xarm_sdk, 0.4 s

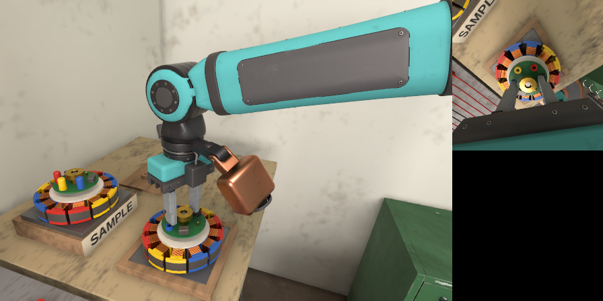R 489 67 95, 0 0 -100, -16 -99 0, 43. Base. Camera 215 364 408, 49 -77 -42, -83 -56 6
arm.set_servo_cartesian([489.2, 66.9, 95.3, -180.0, 0.1, -9.2])
arm.set_gripper_position(330)
base.move(0.0, 0.0, 0.0)

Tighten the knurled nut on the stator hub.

arm.set_servo_cartesian([489.1, 66.8, 95.4, -180.0, 0.1, -9.2])
arm.set_gripper_position(0)
base.move(0.1, -0.1, 0.0)
